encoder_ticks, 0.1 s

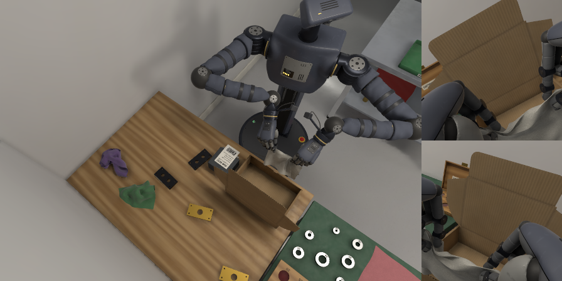R joints 95 24 -101 128 31 -79 126, 474 44 240, 24 42 -87, 97 -9 23, 0, tips 15 38 125, 16 53 126, 7 45 62, -10 43 56, -22 42 51. L joints 79 63 -80 133 47 -59 70, 490 139 242, 17 -25 -95, -95 22 -23, 0, tips 8 -40 122, 18 -51 124, 7 -45 63, -10 -43 56, -22 -42 51. Torso joints 731. Base. Camera 1039 64 1386, -38 -23 -89, -43 90 -5
3129,2325,898,3508,2403,1145,3484,0,15,38,125,16,53,126,7,45,62,-10,43,56,-22,42,51,2944,2760,1143,3562,2582,1377,2839,0,8,-40,122,18,-51,124,7,-45,63,-10,-43,56,-22,-42,51,731,0,0,2048

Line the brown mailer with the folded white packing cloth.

3100,2279,888,3512,2374,1081,3529,0,16,54,119,19,38,120,7,45,62,-10,43,56,-21,41,52,2913,2808,1133,3582,2569,1429,2812,0,17,-56,117,20,-35,117,7,-45,63,-11,-43,56,-22,-42,51,731,0,0,2048
